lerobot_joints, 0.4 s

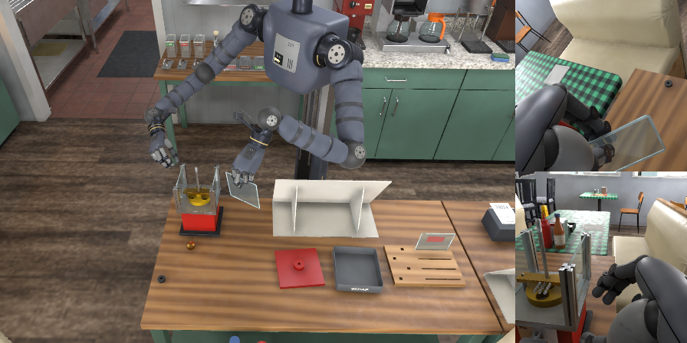R joints 29 31 -33 63 109 -56 -46, 561 -157 999, -18 64 -74, 79 54 28, 41, tips 15 19 124, 24 75 125, 6 75 125, -10 40 66, -21 39 60. L joints 30 37 -25 116 26 -94 49, 544 245 1159, 2 -9 -100, -97 -25 0, 0, tips 15 -39 123, 23 -51 125, 6 -51 124, -10 -43 56, -22 -42 51. Torso joints 927. Base. Camera 1126 972 2000, -51 -56 -65, -75 66 1
{"right_j1.pos": 28.9, "right_j2.pos": 31.4, "right_j3.pos": -33.1, "right_j4.pos": 62.6, "right_j5.pos": 108.9, "right_j6.pos": -56.2, "right_j7.pos": -45.7, "right_grip.pos": 43, "right_thumb_x.pos": 15.2, "right_thumb_y.pos": 18.9, "right_thumb_z.pos": 124.5, "right_index_x.pos": 24.0, "right_index_y.pos": 74.8, "right_index_z.pos": 125.3, "right_middle_x.pos": 6.1, "right_middle_y.pos": 74.8, "right_middle_z.pos": 125.3, "right_ring_x.pos": -9.6, "right_ring_y.pos": 40.0, "right_ring_z.pos": 65.9, "right_little_x.pos": -21.3, "right_little_y.pos": 38.7, "right_little_z.pos": 59.8, "left_j1.pos": 29.8, "left_j2.pos": 37.5, "left_j3.pos": -25.0, "left_j4.pos": 116.1, "left_j5.pos": 25.9, "left_j6.pos": -93.5, "left_j7.pos": 49.1, "left_grip.pos": 0, "left_thumb_x.pos": 15.0, "left_thumb_y.pos": -38.9, "left_thumb_z.pos": 123.1, "left_index_x.pos": 23.2, "left_index_y.pos": -50.8, "left_index_z.pos": 125.2, "left_middle_x.pos": 6.1, "left_middle_y.pos": -51.4, "left_middle_z.pos": 124.3, "left_ring_x.pos": -9.9, "left_ring_y.pos": -42.8, "left_ring_z.pos": 56.0, "left_little_x.pos": -21.8, "left_little_y.pos": -41.8, "left_little_z.pos": 50.8, "t1.pos": 927.2, "forward.pos": 0.0, "left.pos": 0.0, "turn_left.pos": 0.0}

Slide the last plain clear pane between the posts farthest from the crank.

{"right_j1.pos": 28.9, "right_j2.pos": 31.4, "right_j3.pos": -33.1, "right_j4.pos": 62.5, "right_j5.pos": 109.0, "right_j6.pos": -56.3, "right_j7.pos": -45.7, "right_grip.pos": 43, "right_thumb_x.pos": 15.2, "right_thumb_y.pos": 18.5, "right_thumb_z.pos": 124.4, "right_index_x.pos": 24.0, "right_index_y.pos": 75.3, "right_index_z.pos": 125.3, "right_middle_x.pos": 6.1, "right_middle_y.pos": 75.3, "right_middle_z.pos": 125.3, "right_ring_x.pos": -9.6, "right_ring_y.pos": 39.9, "right_ring_z.pos": 65.8, "right_little_x.pos": -21.3, "right_little_y.pos": 38.6, "right_little_z.pos": 59.8, "left_j1.pos": 37.4, "left_j2.pos": 20.5, "left_j3.pos": -35.5, "left_j4.pos": 106.7, "left_j5.pos": 8.1, "left_j6.pos": -101.6, "left_j7.pos": 63.1, "left_grip.pos": 0, "left_thumb_x.pos": 17.2, "left_thumb_y.pos": -57.7, "left_thumb_z.pos": 115.0, "left_index_x.pos": 20.8, "left_index_y.pos": -40.8, "left_index_z.pos": 120.7, "left_middle_x.pos": 5.4, "left_middle_y.pos": -43.4, "left_middle_z.pos": 120.0, "left_ring_x.pos": -10.1, "left_ring_y.pos": -42.2, "left_ring_z.pos": 56.4, "left_little_x.pos": -21.5, "left_little_y.pos": -41.8, "left_little_z.pos": 50.8, "t1.pos": 927.2, "forward.pos": 0.0, "left.pos": 0.2, "turn_left.pos": 0.0}
